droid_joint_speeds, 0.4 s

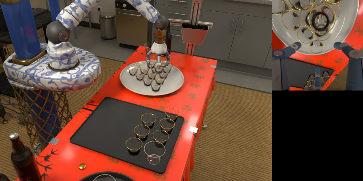R joints -62 51 -42 93 41 52 15, 483 281 160, 0 0 -100, 98 -18 0, 100, tips 0 -59 147, 50 29 146, -50 29 146. Torso joints 576. Base. Camera 822 -900 865, -30 75 -58, 93 38 1

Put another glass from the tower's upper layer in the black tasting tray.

[-0.14, 0.15, 0.07, -0.39, -0.07, 0.17, 0.07, 0.29, 0.000, 0.000, 0.000, 0.000, 0.000, 0.000, 0.000, 0.000, 0.000, -0.003, 0.000, 0.000, 0.000]
